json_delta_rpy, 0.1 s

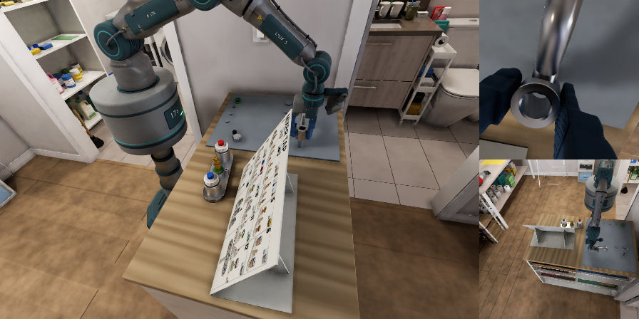R 730 -65 70, 0 0 -100, 100 -1 0, 39. Base. Camera 694 -761 615, -23 68 -70, 97 24 -8

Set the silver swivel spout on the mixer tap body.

{"arm": {"position": {"x": 0.0, "y": 0.1, "z": 1.8}, "grip": 0.33}}
